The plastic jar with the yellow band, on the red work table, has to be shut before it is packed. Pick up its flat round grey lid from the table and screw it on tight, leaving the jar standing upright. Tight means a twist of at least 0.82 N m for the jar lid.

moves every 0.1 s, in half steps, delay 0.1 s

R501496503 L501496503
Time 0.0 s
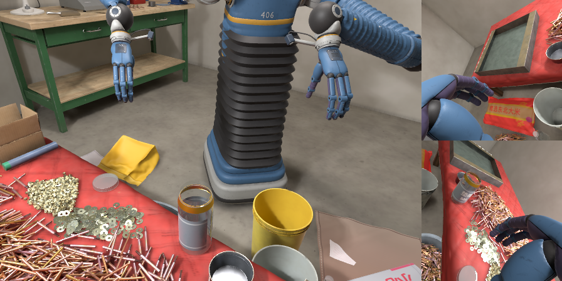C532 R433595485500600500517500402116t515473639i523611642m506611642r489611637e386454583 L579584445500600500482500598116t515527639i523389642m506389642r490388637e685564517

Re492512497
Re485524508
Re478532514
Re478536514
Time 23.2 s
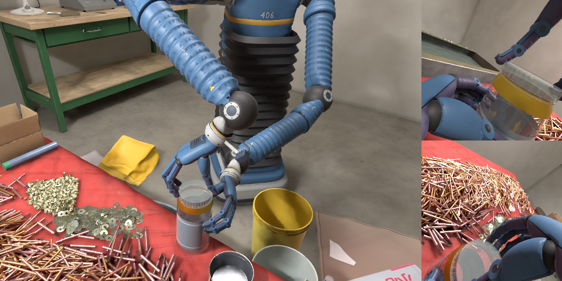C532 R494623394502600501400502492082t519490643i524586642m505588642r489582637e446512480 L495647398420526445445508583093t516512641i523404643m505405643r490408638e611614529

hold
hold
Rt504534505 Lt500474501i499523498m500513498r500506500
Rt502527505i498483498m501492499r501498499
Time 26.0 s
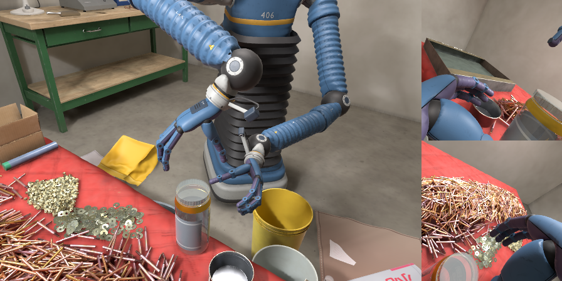C532 R494601394501600501402501480116t515473638i523611643m506611642r490612638e439503484 L515641412422526444444508582116t515527639i523389642m506389643r489388638e636623541

hold
hold
hold
hold
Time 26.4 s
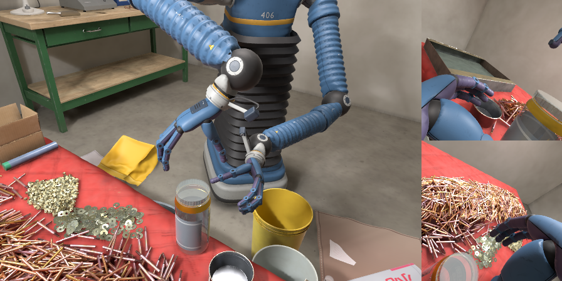C532 R494601395501600501402501480116t515473638i523611643m506611642r490612638e439503484 L516640412422526444444509582116t515527639i523389642m506389643r489388638e636623541

hold
hold
hold
hold
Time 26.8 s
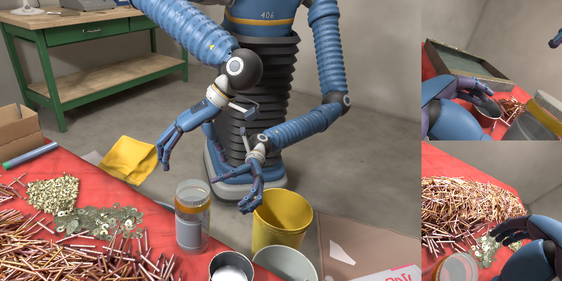C532 R494601395501600501402501480116t515473638i523611643m506611642r490612638e439503484 L516640412422526444444509582116t515527639i523389642m506389643r489388638e636623541

done
